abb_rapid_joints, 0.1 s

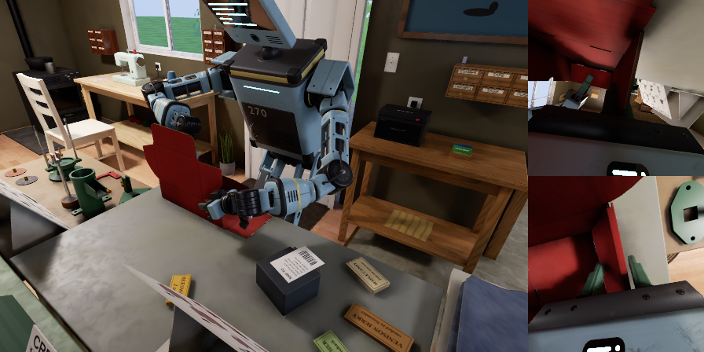R joints 102 40 -96 118 55 -79 -97, 479 -148 852, 34 0 -94, 0 -100 0, 43. L joints 68 28 -47 75 108 -65 108, 558 64 860, -1 -91 -42, 100 0 -2, 2. Torso joints 425. Base. Camera 1112 695 1424, -72 -51 -48, -58 81 2
T_ROB_R: MoveAbsJ [102.0,39.7,-95.9,118.0,54.8,-79.3,-96.8], vmax, fine, tool0;
T_ROB_R: g_MoveTo 43.1;
T_ROB_L: MoveAbsJ [68.1,27.9,-46.8,75.1,107.7,-64.6,107.9], vmax, fine, tool0;
T_ROB_L: g_MoveTo 2.5;
Set_torso [425.4];
Set_base [0.0,0.0,0.0];

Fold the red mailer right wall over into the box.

T_ROB_R: MoveAbsJ [101.5,39.8,-96.2,117.5,54.2,-78.8,-97.0], vmax, fine, tool0;
T_ROB_R: g_MoveTo 42.9;
T_ROB_L: MoveAbsJ [67.9,27.8,-46.7,74.8,107.8,-64.5,107.5], vmax, fine, tool0;
T_ROB_L: g_MoveTo 0.4;
